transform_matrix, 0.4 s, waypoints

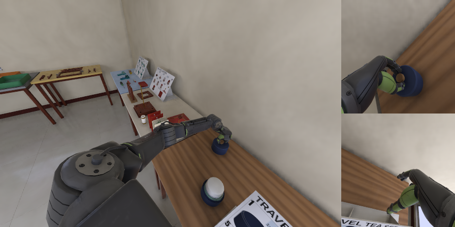R 415 -224 331, 1 -2 -100, 90 -43 2, 94, tips 15 -8 124, 24 101 126, 7 101 125, -10 40 66, -21 39 60. L 670 151 83, 3 0 -100, -86 50 -2, 28, tips 15 -25 124, 23 -68 125, 6 -68 125, -10 -40 66, -22 -39 60. Base. Camera 86 59 694, 56 55 -62, 70 -72 0
right matrix: 0.433 0.901 0.014 0.415 0.901 -0.433 -0.023 -0.224 -0.015 0.023 -1.000 0.331; gripper: 0.094; thumb: 0.015 -0.008 0.124; index: 0.024 0.101 0.126; middle: 0.007 0.101 0.125; ring: -0.010 0.040 0.066; little: -0.021 0.039 0.060
left matrix: -0.502 -0.864 0.026 0.670 -0.864 0.503 0.002 0.151 -0.015 -0.021 -1.000 0.083; gripper: 0.028; thumb: 0.015 -0.025 0.124; index: 0.023 -0.068 0.125; middle: 0.006 -0.068 0.125; ring: -0.010 -0.040 0.066; little: -0.022 -0.039 0.060
base: 0.000 0.000 0.000

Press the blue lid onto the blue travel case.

right matrix: 0.433 0.901 0.014 0.415 0.901 -0.433 -0.023 -0.224 -0.014 0.023 -1.000 0.331
left matrix: -0.502 -0.864 0.026 0.669 -0.864 0.503 0.003 0.151 -0.016 -0.021 -1.000 0.083; gripper: 0.023; thumb: 0.015 -0.028 0.124; index: 0.023 -0.066 0.125; middle: 0.007 -0.065 0.125; ring: -0.010 -0.040 0.065; little: -0.021 -0.039 0.060
